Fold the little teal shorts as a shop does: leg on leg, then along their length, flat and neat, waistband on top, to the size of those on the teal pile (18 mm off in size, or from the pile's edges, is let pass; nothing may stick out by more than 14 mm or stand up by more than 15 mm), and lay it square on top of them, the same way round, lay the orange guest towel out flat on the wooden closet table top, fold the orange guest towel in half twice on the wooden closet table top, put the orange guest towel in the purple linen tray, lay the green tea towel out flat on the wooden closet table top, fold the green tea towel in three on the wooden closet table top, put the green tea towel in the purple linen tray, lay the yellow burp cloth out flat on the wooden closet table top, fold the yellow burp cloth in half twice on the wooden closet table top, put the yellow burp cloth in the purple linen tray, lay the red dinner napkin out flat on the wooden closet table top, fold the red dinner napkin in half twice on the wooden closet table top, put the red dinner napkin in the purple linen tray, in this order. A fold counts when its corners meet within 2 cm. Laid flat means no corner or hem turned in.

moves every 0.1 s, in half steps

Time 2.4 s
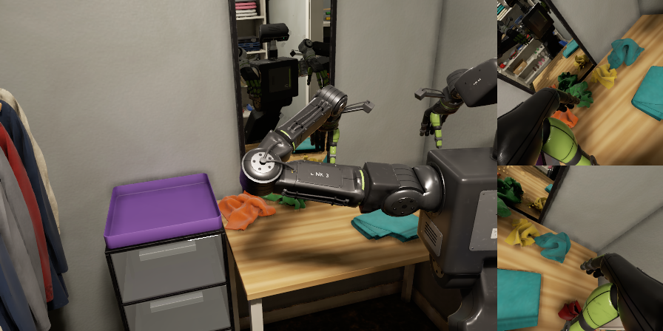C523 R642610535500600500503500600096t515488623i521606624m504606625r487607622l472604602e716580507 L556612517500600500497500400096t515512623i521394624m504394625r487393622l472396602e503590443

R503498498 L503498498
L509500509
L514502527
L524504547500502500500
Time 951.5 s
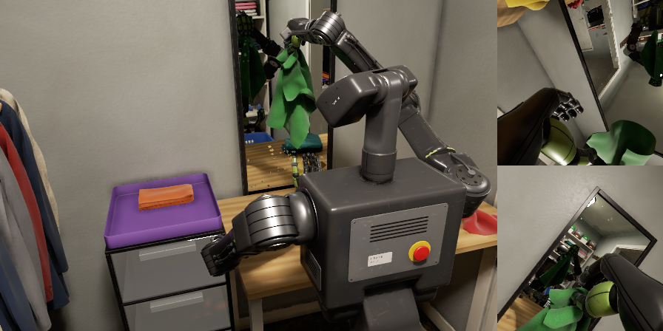C523 R531535547479571568479429568000t516544623i521558626m504555625r487551622l473552609e601571506 L538626545489408539440475424060t515491624i521416625m504416625r488415622l473413609e473659460

hold
hold
hold
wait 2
L500488503
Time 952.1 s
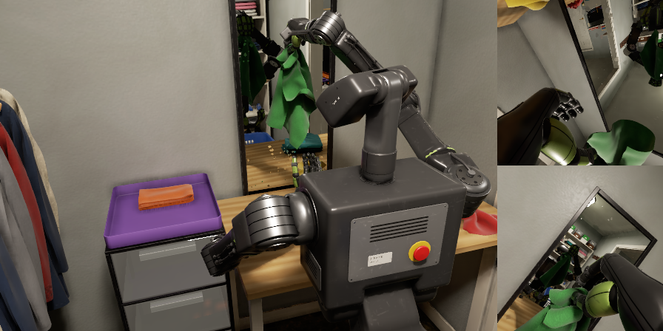C523 R531535547479571568479429568000t516544623i521558626m504555625r487551622l473552609e601571506 L538626545489408539440475424060t515491624i521416625m504416625r488415622l473413609e473659460

L498480507
L497470510
L495464511
L495460514
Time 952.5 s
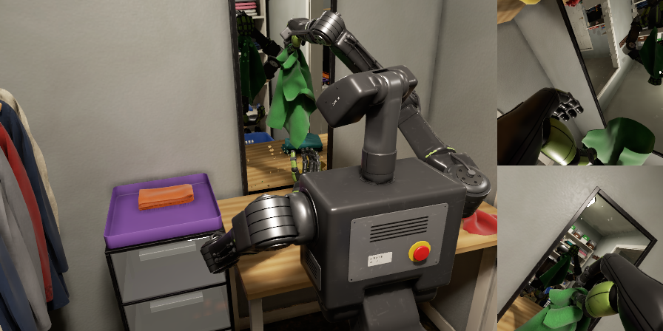C523 R531535547479571568479429568000t516544623i521558626m504555625r487551622l473552609e601571506 L537621548489408539440475424060t515491624i521416625m504416625r488415622l473413609e472658462

L497466512
L497472510
L498478507t500499500r500504500l500504500
L498486504t501491500i500504500m500502500
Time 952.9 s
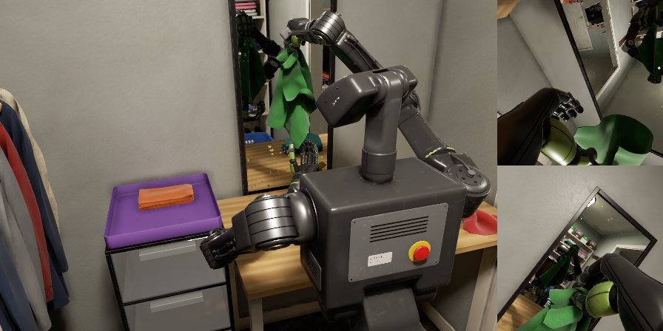C523 R531535547479571568479429568000t516544623i521558626m504555625r487551622l473552609e601571506 L536615551489408539440475424060t515491624i521416625m504416625r488416622l473414610e472656464

Lt500496500m500503500
Lt500489500i500506500m500504500
Lt500497500i500504500m500505500r500505500l500504500
Lt500497500i500505500m500505500
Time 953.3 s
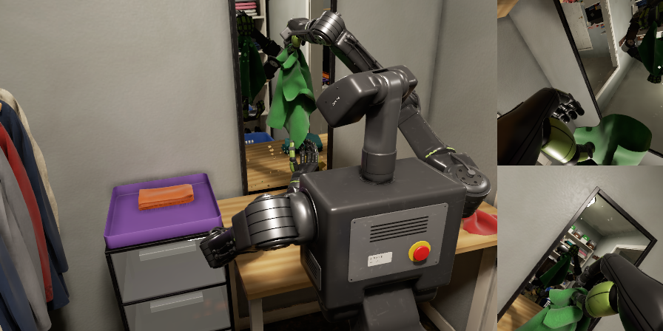C523 R531535547479571568479429568000t516544623i521558626m504555625r487551622l473552609e601571506 L536614551489408539440475424046t515481624i521422625m504420625r488420622l473418609e472655464

Lt500498500i500505500m500505500r500505500l500504500
Lt500501500i500501500m500501500r500504500l500504500
Lt501489498i500506499m500503499
Lt500499500i500502500m500503500
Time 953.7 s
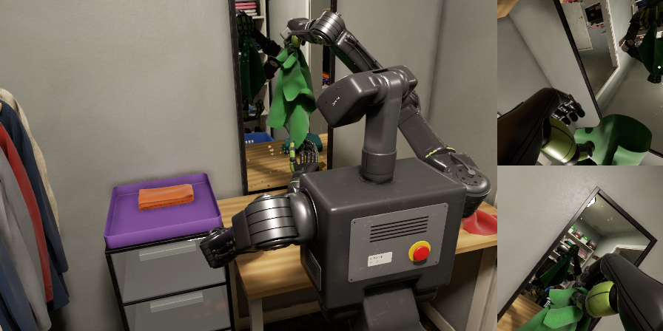C523 R531535547479571568479429568000t516544623i521558626m504555625r487551622l473552609e601571506 L536614551489408539440475424040t515479624i521426625m504424625r488426622l473424609e472655464

Lt500492499i500505499m500503499
Lt499504501i500499500m500501500
Lt500498500i500504500m500505500r500505500l499504500
Lt500498501m500504501
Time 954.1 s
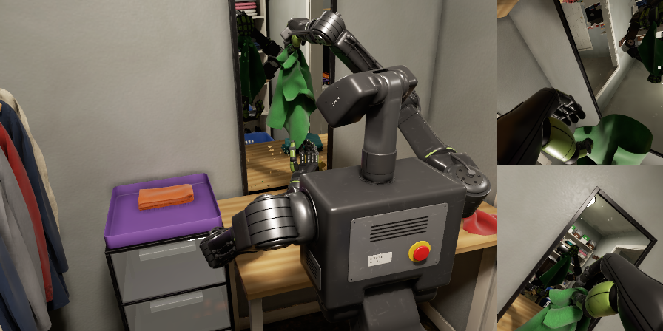C523 R531535547479571568479429568000t516544623i521558626m504555625r487551622l473552609e601571506 L536614551489408539440475424031t515476624i521430625m504429625r488429622l472426609e472655464

Lm500504500r500505500l500504500
Lt500497500i500503500m500504500r500504500l500505500
Lt500493498i500504499m500503499
Lt500499500i500502500m500502500
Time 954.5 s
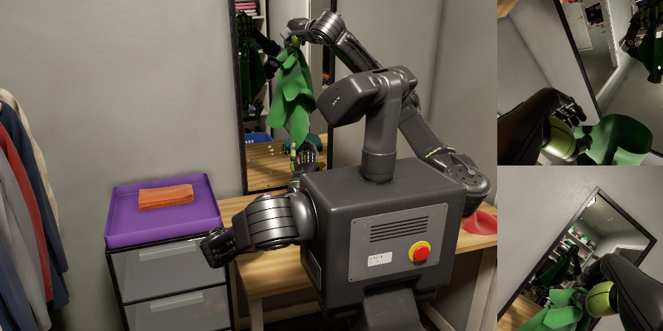C523 R531535547479571568479429568000t516544623i521558626m504555625r487551622l473552609e601571506 L536614551489408539440475424021t515470624i521435625m504434625r488434622l472431609e472655464

Lt500493499i500502500r500504500l500504500
Lt500499501i500502501m500504501r500505500l500505500
Lt500498500i500503500r500505500l500506500
Lt499498501i500504500m500505500r500505500l500505500
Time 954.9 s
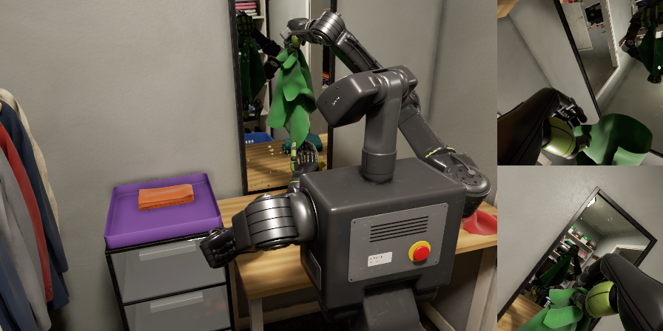C523 R531535547479571568479429568000t516544623i521558626m504555625r487551622l473552609e601571506 L536614551489408539440475424016t515468624i521437625m504437626r488439622l472437609e472655464

Lt500497500i500505500m500505499
Lt500497500
Lt501489497i500505499m500504499
Lt500499500i500501500m500499500r500501500l500501500
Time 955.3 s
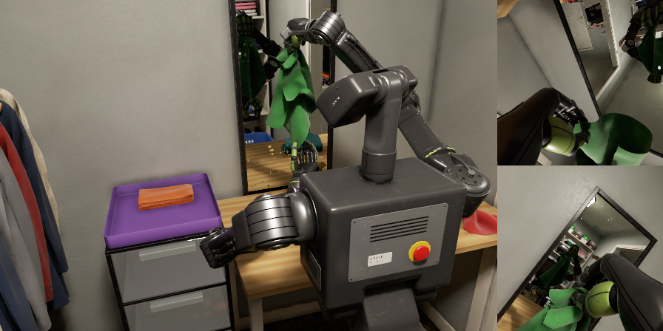C523 R531535547479571568479429568000t516544623i521558626m504555625r487551622l473552609e601571506 L536614551489408539440475424003t516461623i521443625m504442625r488442622l472439609e472655464

Lt500493498i500504499m500502500r500505500l500505500
Lt499501502i500503501m500504501
Lt500499501r500505500l500506500
Lt500499501i500504500m500505500r500505500l500506500
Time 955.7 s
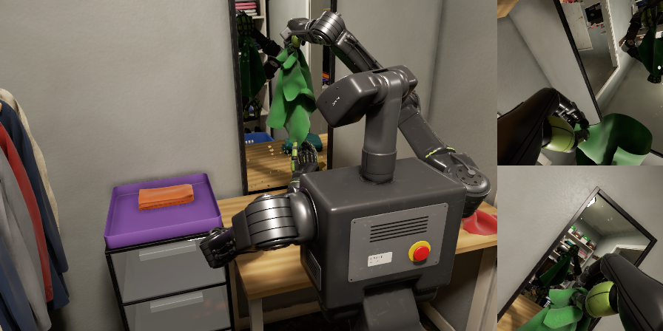C523 R531535547479571568479429568000t516544623i521558626m504555625r487551622l473552609e601571506 L536614551489408539440475424000t515460624i521445626m504446626r488447622l472445610e472655464

Lt500496500i500506499m500506499r500505500l500506500
Lt500495500i500506499m500506500r500505500
Lt500494500i500506499m500505500
Lt500492498i499505498m500501499
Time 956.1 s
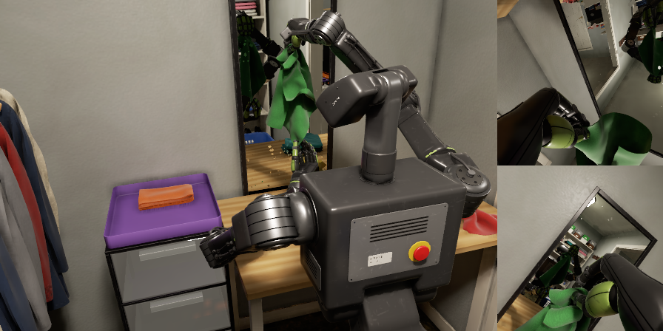C523 R531535547479571568479429568000t516544623i521558626m504555625r487551622l473552609e601571506 L536614551489408539440475424000t515460626i522447627m504450626r488452622l472450610e472655464

Lt502479492i498513495m501506497
Lt504466484i498520492m501510495
Lt505460480i498522490m501511495
Lt505461480m501510494
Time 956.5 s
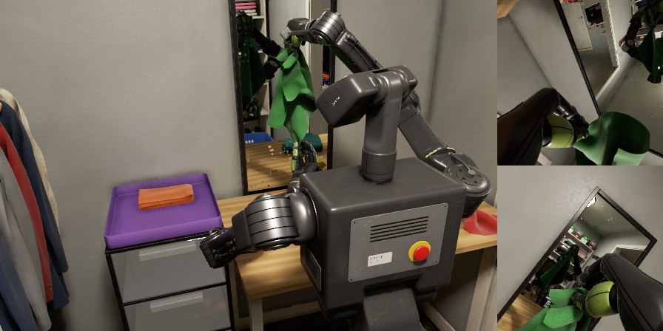C523 R531535547479571568479429568000t516544623i521558626m504555625r487551622l473552609e601571506 L536614551489408539440475424000t513457625i520449626m502452625r488453622l472451610e472655464

hold
hold
hold
hold
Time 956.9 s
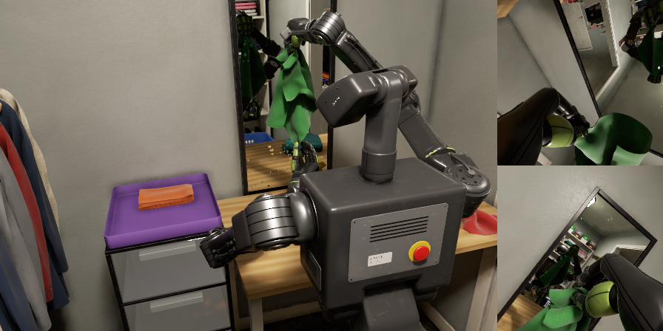C523 R531535547479571568479429568000t516544623i521558626m504555625r487551622l473552609e601571506 L536614551489408539440475424000t513456625i521449626m502452625r488453622l472451610e472655464

hold
hold
hold
Lm503510495
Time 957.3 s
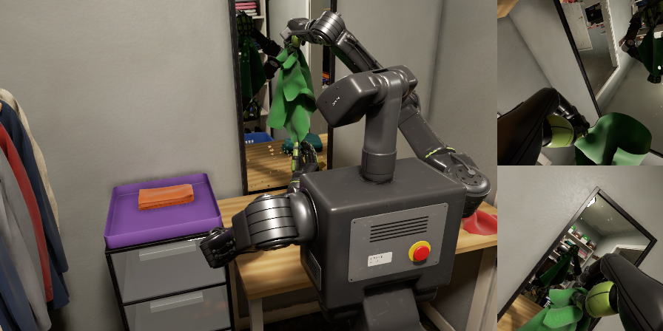C523 R531535547479571568479429568000t516544623i521558626m504555625r487551622l473552609e601571506 L536614551489408539440475424000t513456625i521449626m502452625r488453622l472451610e472655464

hold
hold
hold
hold
R503500500 L500496493498504494500
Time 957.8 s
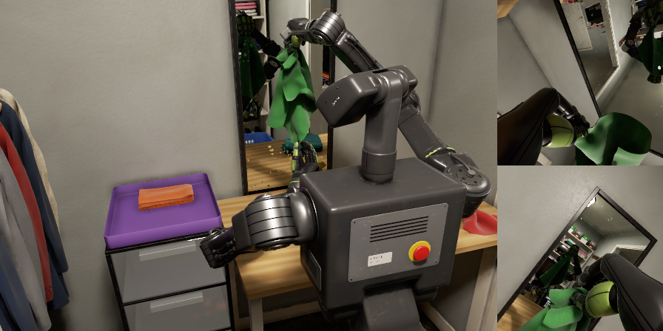C523 R531535547479571568479429568000t516544623i521558626m504555625r487551622l473552609e601571506 L536614551488409539440475424000t513456625i521449626m502452625r488453622l472451610e472655464

R508504504 L496496488496506488500
R513508508500498500500 L492496486490510480500
R514508509498496501500 L490494483488512474500
R514510509497496500500 L490492480487512472500
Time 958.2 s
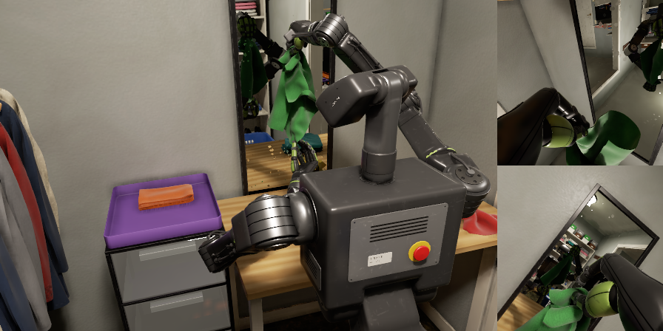C523 R533537550478571566478430568000t516544623i521558626m504555625r487551622l473552609e603573508 L534614548477414546431481431000t513456625i521449626m502452626r488453622l472451610e471657461

R514510509 L490492480487512472500e495506489
R515510511500498500500 L490490480489514471500
R514512512500496500500 L489488481489514471500
R514514509 L490488483487512472500
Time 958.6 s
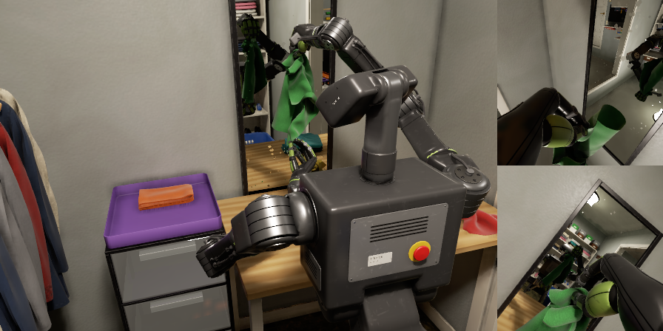C523 R536540552477572566477430568000t516544623i521558626m504555625r487551622l473552609e606576509 L531613545465425557421491439000t513456624i521449626m502452626r488453622l472451610e470659459

R513512508499498498500 L490486483487512472500
R513512508497496500500 L488484484489514471500
R513510511 L488484484489514471500
R513512511500498500500 L490484483487512472500
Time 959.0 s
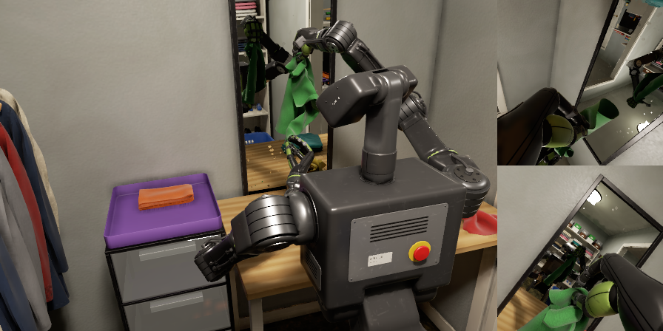C523 R538543555476573564475431568000t516544623i521558626m504555625r487551622l473552609e609580511 L528610542457440567415503448000t513456624i521449626m502452626r488453622l472451610e469660456

R511514509499496498500 L491484484487512472500
R511512509 L489484485487514472500
R511512509500498500500 L488484487489514471500
R510514507500496500500 L487482485489512471500
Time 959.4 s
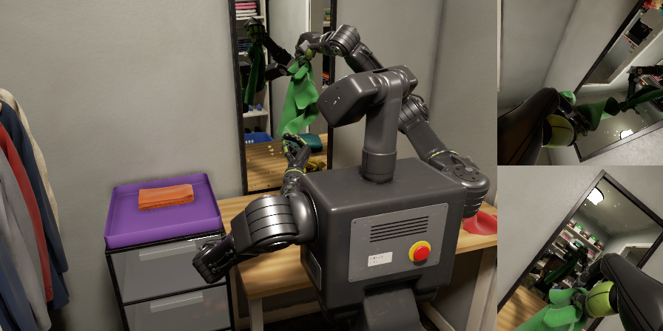C523 R541547557475573563473432568000t516544623i521558626m504555625r487551622l473552609e612583512 L525608540453456577412517456000t513455624i521450626m502452626r488453622l472451610e468660455

R510514507 L487482485486512471500e488490501
R510512507497498500500 L487480485486514471500
R510514507497498500500 L488480487487514472500
R509514506500496500500 L487480489487512472500
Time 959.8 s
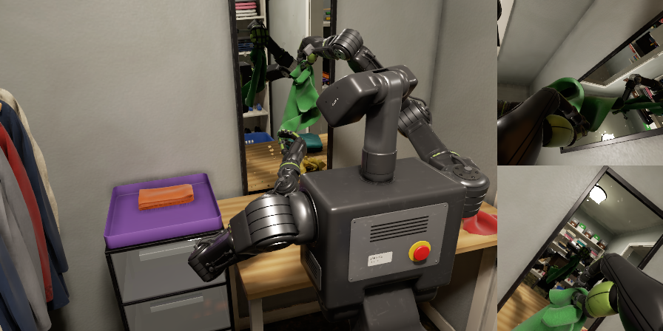C523 R542550559474574562471433568000t516544623i521558626m504555625r487551622l473552609e614586513 L522605538454475585413531462000t513455624i521450626m502451626r488453622l472451610e465658455

R508514504500496500500 L489480491489512471500
R508516504 L490480493489512471500
R508516504499496498500 L487480492487514472500
R508518504499496498500 L484478492487514472500
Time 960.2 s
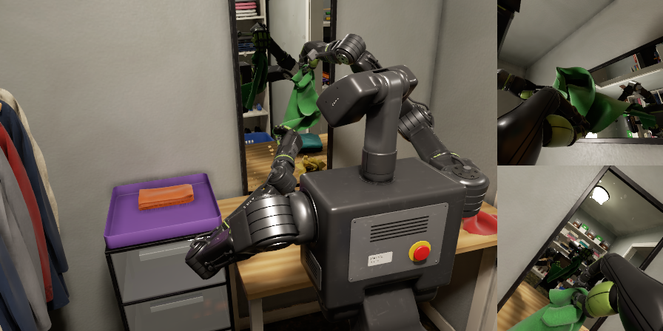C523 R544554561472574561469433568000t516544623i521558626m504555625r487551622l473552609e617590514 L519602537459493591418546466000t513455624i521450626m502451626r488453622l472451610e463656455

R509520506497496500500 L484476492487512472500
R509522506497496500500 L482474493487512472500
R509524506499496498500 L484472492489514471500
R508524504499496498500 L482472493488514469500
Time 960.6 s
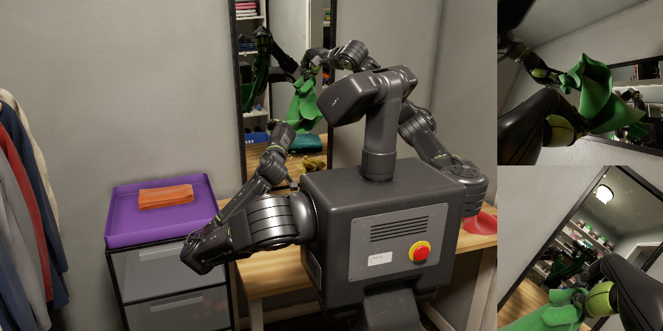C523 R545559562471576559466434568000t516544623i521558626m504555625r487551622l473552609e620594514 L516598535468509594426560469000t513455624i521450626m502451626r488453622l472451610e460653456

R505524504498496501500e520518500 L482472493486512471500
R505524504498496501500e517518500 L481472494487512472500
R506524505499496498500 L484470495487512472500
R506524505499494498500 L482468496489514471500
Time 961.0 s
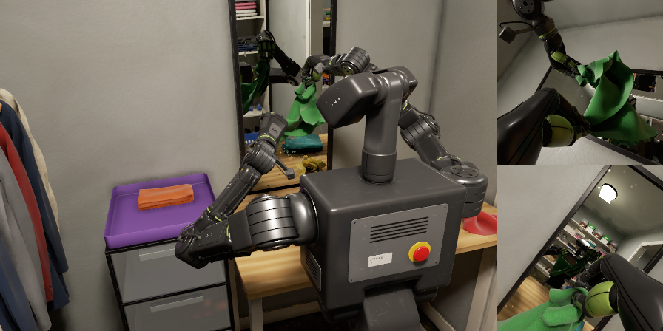C523 R546565564470576557464435567000t516544623i521558626m504555625r487551622l473552609e623598514 L513592535481524595437571469000t513455624i521450626m502451626r488453622l472451610e457649457

R506524505499494498500 L482468496489514471500
R508526504 L482468496487512472500
R507524502499496498500 L482466496487512472500
R505522504 L485466496487512472500
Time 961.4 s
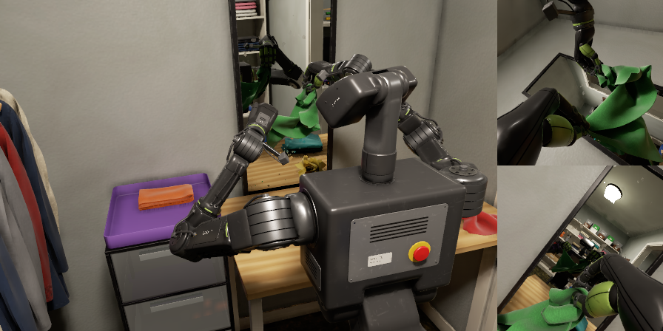C523 R547571565469577555461436567000t516544623i521558626m504555625r487551622l473552609e626602514 L509586534496536593450580467000t513455624i521450626m502451626r488453622l472451610e454644458

R505520504498496501500 L486466495489514471500
R504520502497496500500 L486466495489514471500
R506518501497494500500 L486466495486512471500
R506514501 L486468498486512471500
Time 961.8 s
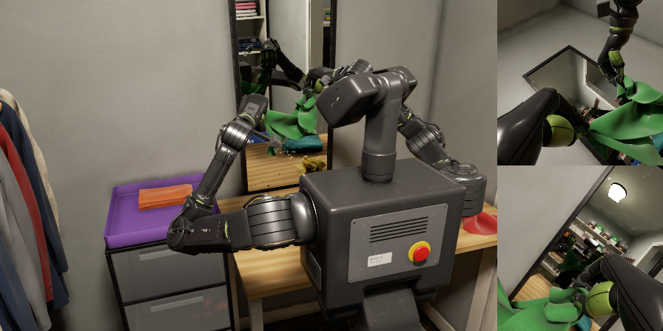C523 R548576566467578553459438566000t516544623i521558626m504555625r487551622l473552609e628606514 L507580534514544589465586463000t513455624i521450626m502451626r488453622l472451610e452640459

R506510501500496500500 L489468498489514471500
R503508500499496498500 L490468500489514471500
R502504499499496498500 L492466499488512474500
R502502499t500506497i500493497m500499499r500502500l500503500 L494468499487508482500
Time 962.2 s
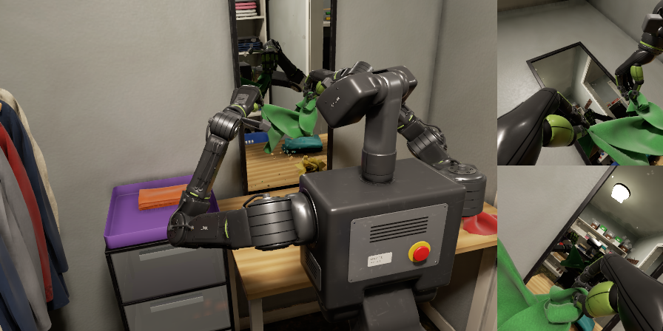C523 R548577567466579552457438566000t516544623i521558626m504555625r487551622l473552609e629608514 L505573534531547582479588458000t513455624i521450626m502451626r488453622l472451610e452638461

R502500499500498500500t500496500i500499499m500504500r500508500l499508500 L497468500486502491500
Rt499478502i500515500m500516501r500522500l499518501 L501466502487498499500
Rt499487502i500506500m500507501r500510500l500508500 L502464506486498505500
Rt499480501i500515500m500514500r500512500l501515500 L502464506486498505500
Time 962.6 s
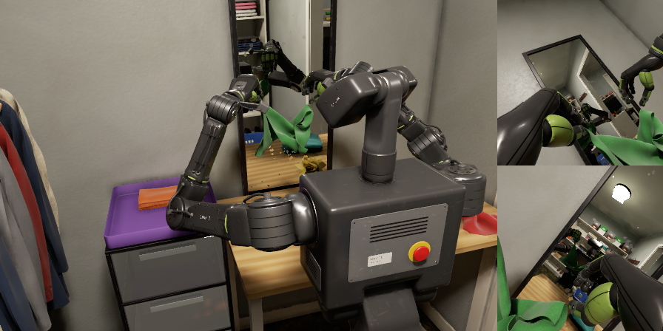C523 R548578567466579551456438565025t515527624i521567625m504566626r487567622l472567610e629608514 L505566535531557577479582447000t513455624i521450626m502451626r488453622l472451610e452625467

Rt500495500i500503500m500504500r500503500l501506499 L500466507486496505500
R504498495501498502500t500485500i500514500m500515500r500514500l500515500 L500468507486496505500
R507496492502496503500t500482500i500518500m500517500r500519500l500517499 L503466508486496505500
R515496489505494504500t500483500m500517500 L503464508488496504500
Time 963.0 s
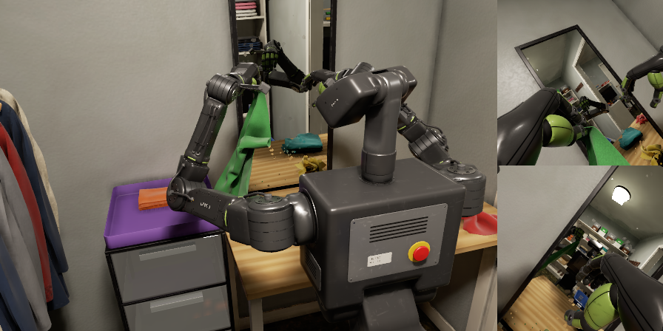C523 R549577566464578552456437564058t515510625i521584626m504583626r487584622l472585609e630609513 L505561537527564572478577440000t513455624i521449626m502451626r488453622l472451610e453616471

R521496485506494505500r500510499 L503464510489496505500
R529494479506494505500i500503500 L503464510489496505500
R534492472506494505500 L503464510488498504500
R541492468506492505500 L503464510488498504500
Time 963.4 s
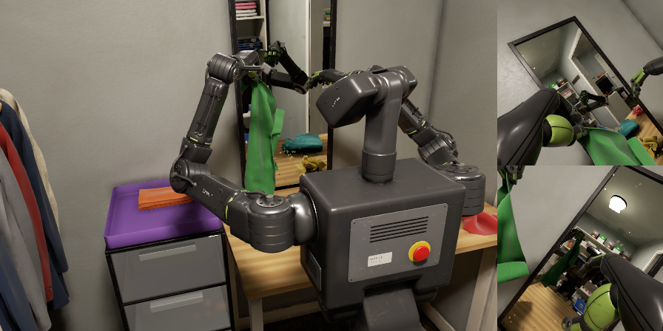C523 R555576562458573554456432558070t515504624i521589625m504589626r487590621l473589609e637612511 L505554540523572566477570432000t513455624i521449626m502451626r488453622l472451610e456605474

R542492467505492504500 L503466510488496504500
R537490473505494504500 L503472508491496504500
R527492480 L502480503492498503500
R513496488 L498488501497498502500
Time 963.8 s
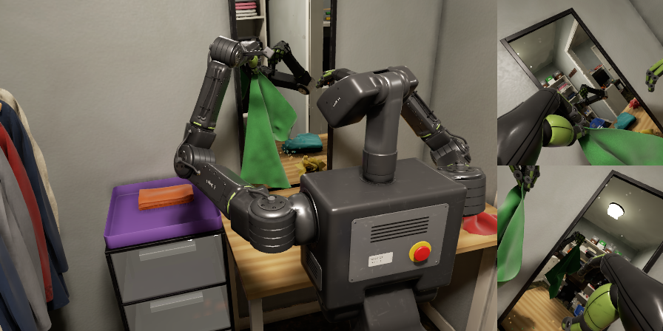C523 R562575557455571554455429555070t515504624i521589625m504589626r487590621l473589609e645615508 L505549541520577561476564427000t513454624i521449626m502451626r488453622l472451610e460595476

hold
hold
L500498497
hold
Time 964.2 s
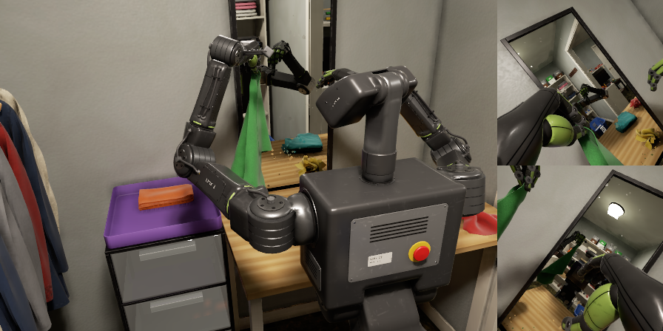C523 R562575557455571554455430555070t515504624i521589625m504589626r487590621l473589609e645615508 L505549542520577561476564427000t513454624i521449626m502451626r488453622l472451610e460595476

hold
hold
L502498496
hold
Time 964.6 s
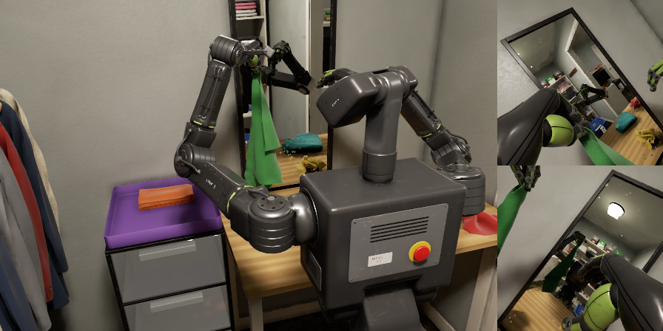C523 R562575557455571554455430555070t515504624i521589625m504589626r487590621l473589609e645615508 L505549541520576561476564427000t513454624i521449626m502451626r488453622l472451610e460595476

hold
hold
hold
hold
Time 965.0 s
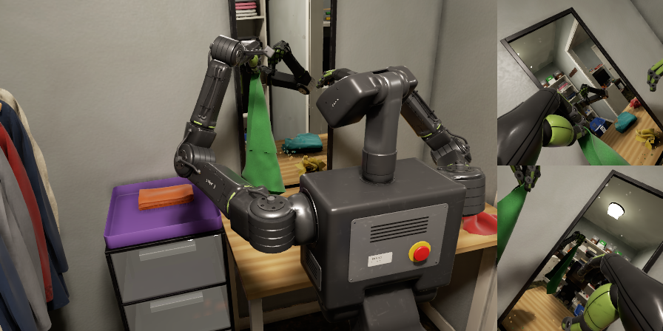C523 R562575557455571554455430555070t515504624i521589625m504589626r487590621l473589609e645615508 L505549541520576561476564427000t513454624i521449626m502451626r488453622l472451610e460595476

hold
hold
hold
hold
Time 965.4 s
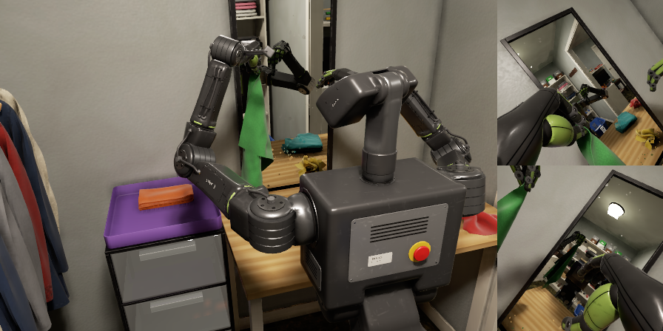C523 R562575557455571554455430555070t515504624i521589625m504589626r487590621l473589609e645615508 L505549541520576561476564427000t513454624i521449626m502451626r488453622l472451610e460595476

hold
hold
hold
hold
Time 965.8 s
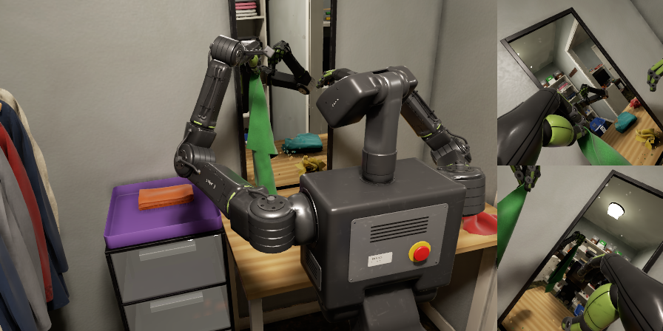C523 R562575557455571554455430555070t515504624i521589625m504589626r487590621l473589609e645615508 L505549541520576561476564427000t513454624i521449626m502451626r488453622l472451610e460595476

hold
hold
hold
hold
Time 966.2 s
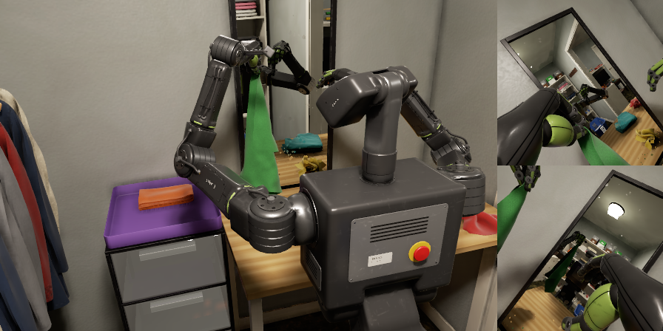C523 R562575557455571554455430555070t515504624i521589625m504589626r487590621l473589609e645615508 L505549541520576561476564427000t513454624i521449626m502451626r488453622l472451610e460595476

hold
hold
hold
hold
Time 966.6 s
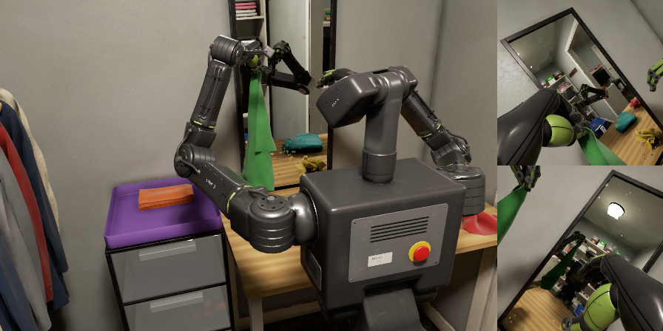C523 R562575557455571554455430555070t515504624i521589625m504589626r487590621l473589609e645615508 L505549541520576561476564427000t513454624i521449626m502451626r488453622l472451610e460595476

hold
hold
hold
hold
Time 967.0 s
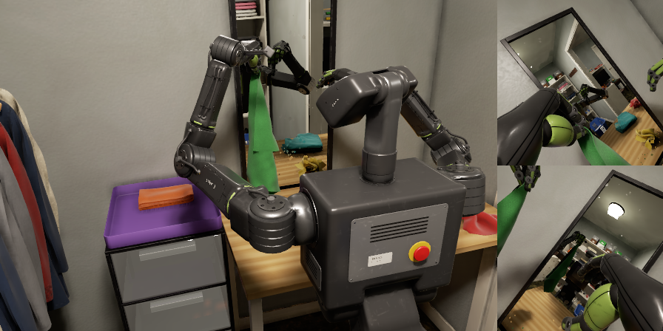C523 R562575557455571554455430555070t515504624i521589625m504589626r487590621l473589609e645615508 L505549541520576561476564427000t513454624i521449626m502451626r488453622l472451610e460595476

hold
hold
hold
hold
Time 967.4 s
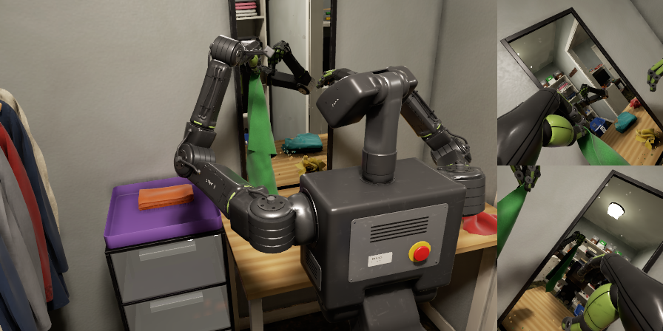C523 R562575557455571554455430555070t515504624i521589625m504589626r487590621l473589609e645615508 L505549541520576561476564427000t513454624i521449626m502451626r488453622l472451610e460595476

hold
hold
hold
hold
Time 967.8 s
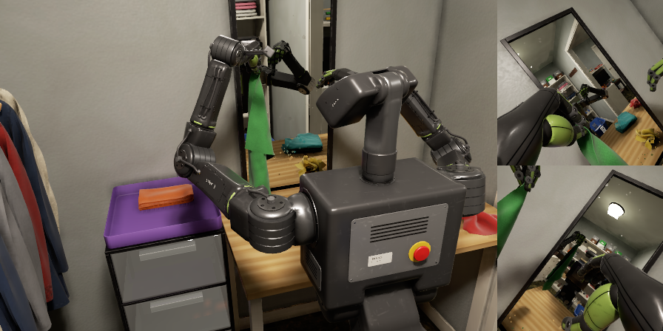C523 R562575557455571554455430555070t515504624i521589625m504589626r487590621l473589609e645615508 L505549541520576561476564427000t513454624i521449626m502451626r488453622l472451610e460595476

hold
hold
hold
hold
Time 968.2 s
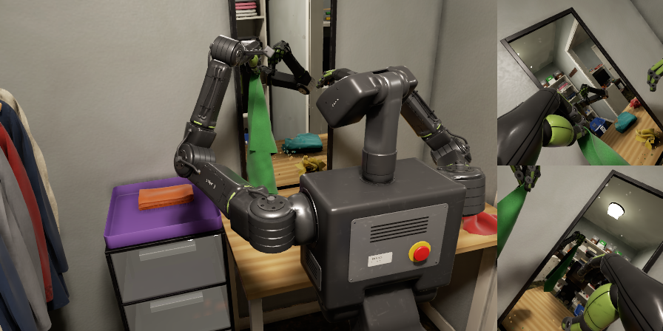C523 R562575557455571554455430555070t515504624i521589625m504589626r487590621l473589609e645615508 L505549541520576561476564427000t513454624i521449626m502451626r488453622l472451610e460595476

hold
hold
hold
hold
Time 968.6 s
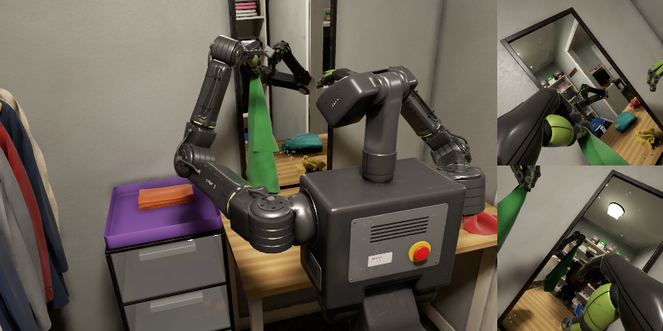C523 R562575557455571554455430555070t515504624i521589625m504589626r487590621l473589609e645615508 L505549541520576561476564427000t513454624i521449626m502451626r488453622l472451610e460595476

hold
hold
hold
hold
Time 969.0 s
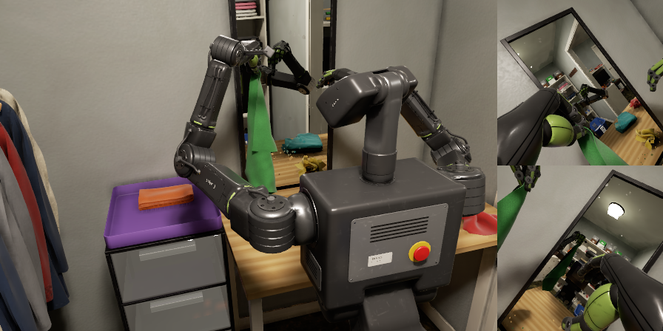C523 R562575557455571554455430555070t515504624i521589625m504589626r487590621l473589609e645615508 L505549541520576561476564427000t513454624i521449626m502451626r488453622l472451610e460595476

hold
hold
hold
hold
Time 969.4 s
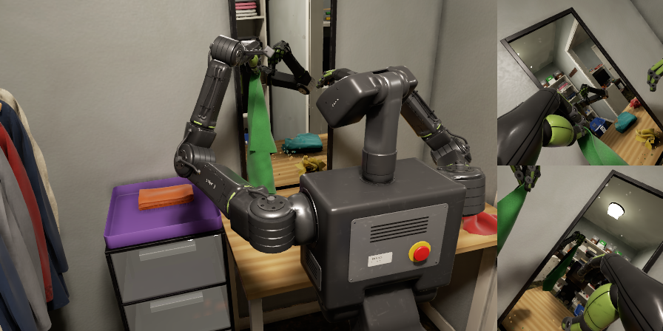C523 R562575557455571554455430555070t515504624i521589625m504589626r487590621l473589609e645615508 L505549541520576561476564427000t513454624i521449626m502451626r488453622l472451610e460595476

hold
hold
hold
hold
